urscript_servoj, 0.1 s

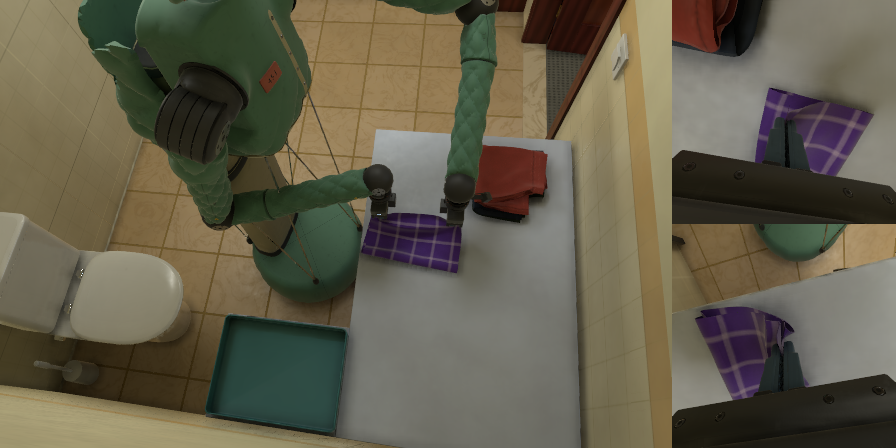R joints -17 1 -25 123 -11 -104 10, 412 -60 64, 6 -5 -100, -19 98 -7, 2. L joints 65 25 -106 99 60 -65 -86, 626 -22 63, 3 -6 -100, 20 -98 7, 2. Torso joints 946. Base. Camera 645 -664 1547, -23 33 -92, 94 33 -11
servoj([-0.3018, 0.0239, -0.4323, 2.1420, -0.1870, -1.8107, 0.1755]) # right
rq_move(250) # right
servoj([1.1283, 0.4420, -1.8494, 1.7275, 1.0425, -1.1361, -1.4940]) # left
rq_move(251) # left
set_torso([0.946])
set_base([0.000, 0.000, 0.0000])

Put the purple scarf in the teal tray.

rq_move(245) # right
servoj([1.1203, 0.4394, -1.8540, 1.7172, 1.0365, -1.1329, -1.4962]) # left
rq_move(255) # left
set_base([0.000, 0.000, -0.0003])
